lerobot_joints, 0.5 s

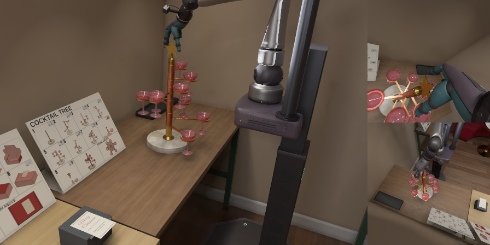R joints 66 5 79 103 -37 54 61, 505 8 494, -1 1 -100, 84 -55 -1, 96, tips 15 -12 123, 23 101 126, 6 106 126, -10 40 66, -21 39 59. Torso joints 782. Base. Camera -151 1326 775, 37 -84 -41, -90 -42 6
{"j1.pos": 66.3, "j2.pos": 4.7, "j3.pos": 79.1, "j4.pos": 102.9, "j5.pos": -37.1, "j6.pos": 54.0, "j7.pos": 61.1, "grip.pos": 100, "thumb_x.pos": 15.3, "thumb_y.pos": -12.3, "thumb_z.pos": 123.0, "index_x.pos": 23.2, "index_y.pos": 101.5, "index_z.pos": 125.6, "middle_x.pos": 6.4, "middle_y.pos": 105.9, "middle_z.pos": 125.6, "ring_x.pos": -9.8, "ring_y.pos": 40.4, "ring_z.pos": 65.6, "little_x.pos": -21.2, "little_y.pos": 38.8, "little_z.pos": 59.4, "t1.pos": 782.2, "forward.pos": 0.0, "left.pos": 0.0, "turn_left.pos": 0.0}

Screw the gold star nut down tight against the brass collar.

{"j1.pos": 67.9, "j2.pos": -3.7, "j3.pos": 66.9, "j4.pos": 105.4, "j5.pos": -2.7, "j6.pos": 39.7, "j7.pos": 10.9, "grip.pos": 100, "thumb_x.pos": 15.4, "thumb_y.pos": -12.7, "thumb_z.pos": 122.7, "index_x.pos": 23.3, "index_y.pos": 105.1, "index_z.pos": 124.2, "middle_x.pos": 6.4, "middle_y.pos": 105.5, "middle_z.pos": 125.7, "ring_x.pos": -9.8, "ring_y.pos": 40.5, "ring_z.pos": 65.3, "little_x.pos": -20.8, "little_y.pos": 39.0, "little_z.pos": 58.6, "t1.pos": 782.1, "forward.pos": 0.0, "left.pos": 0.1, "turn_left.pos": 0.0}
